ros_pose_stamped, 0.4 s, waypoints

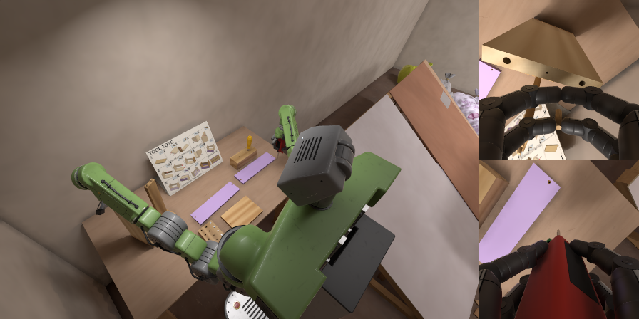R 466 -516 226, 1 -4 -100, -75 -66 2, 21, tips 19 -18 145, 18 19 146, -18 16 145, -18 -16 145. L 652 336 327, 17 -15 -97, 76 65 3, 0, tips 19 8 130, 18 -5 130, -18 -10 131, -18 9 131. Base. Camera -35 359 1158, 47 -49 -74, -70 -71 3
right_pose: {position: {x: 0.4656, y: -0.5164, z: 0.2263}, orientation: {x: 0.911, y: -0.412, z: 0.014, w: 0.015}}
right_gripper: {position: 0.0206}
right_thumb: {thumb_x: 0.0187, thumb_y: -0.0180, thumb_z: 0.1454}
right_index: {index_x: 0.0184, index_y: 0.0186, index_z: 0.1460}
right_middle: {middle_x: -0.0184, middle_y: 0.0162, middle_z: 0.1453}
right_ring: {ring_x: -0.0184, ring_y: -0.0163, ring_z: 0.1453}
left_pose: {position: {x: 0.6520, y: 0.3363, z: 0.3274}, orientation: {x: 0.417, y: 0.902, z: -0.033, w: 0.109}}
left_gripper: {position: 0.0000}
left_thumb: {thumb_x: 0.0187, thumb_y: 0.0077, thumb_z: 0.1298}
left_index: {index_x: 0.0184, index_y: -0.0048, index_z: 0.1295}
left_middle: {middle_x: -0.0184, middle_y: -0.0098, middle_z: 0.1308}
left_ring: {ring_x: -0.0184, ring_y: 0.0095, ring_z: 0.1308}
base: {forward: 0.0000, left: 0.0000, turn_left: 0.000}

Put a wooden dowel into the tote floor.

right_pose: {position: {x: 0.4655, y: -0.5161, z: 0.2274}, orientation: {x: 0.911, y: -0.412, z: 0.014, w: 0.015}}
right_gripper: {position: 0.0060}
right_thumb: {thumb_x: 0.0157, thumb_y: 0.0161, thumb_z: 0.1254}
right_index: {index_x: 0.0274, index_y: -0.0304, index_z: 0.1120}
right_middle: {middle_x: -0.0104, middle_y: -0.0318, middle_z: 0.1053}
right_ring: {ring_x: -0.0104, ring_y: 0.0316, ring_z: 0.1063}
left_pose: {position: {x: 0.6429, y: 0.3753, z: 0.3239}, orientation: {x: 0.411, y: 0.912, z: -0.003, w: 0.002}}
left_thumb: {thumb_x: 0.0187, thumb_y: 0.0057, thumb_z: 0.1285}
left_index: {index_x: 0.0184, index_y: -0.0015, index_z: 0.1279}
left_middle: {middle_x: -0.0184, middle_y: -0.0034, middle_z: 0.1276}
left_ring: {ring_x: -0.0184, ring_y: 0.0030, ring_z: 0.1277}
